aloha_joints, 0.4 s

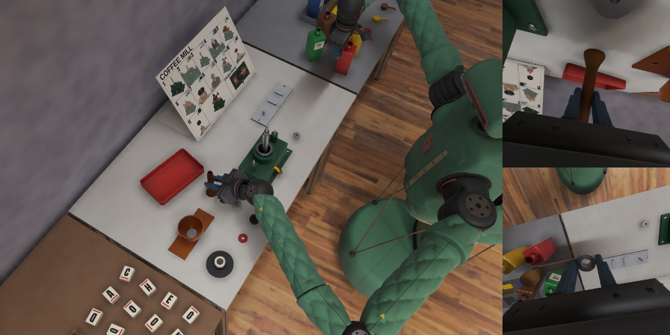R joints 116 67 -84 130 -62 106 -91, 509 -302 242, 0 0 -100, 38 93 0, 34. L joints 95 56 -96 114 44 -43 58, 874 204 78, 80 -33 -50, 38 93 0, 21. Torso joints 479. Camera 691 897 1384, 4 -51 -86, -99 -15 4
[1.657, 0.985, -1.680, 1.991, 0.761, -0.746, 1.015, 0.19, 2.032, 1.177, -1.464, 2.270, -1.085, 1.846, -1.585, 0.30, 0.479]

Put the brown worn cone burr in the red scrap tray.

[1.673, 0.985, -1.673, 1.991, 0.789, -0.756, 0.999, 0.00, 2.033, 1.176, -1.464, 2.271, -1.084, 1.848, -1.584, 0.00, 0.480]
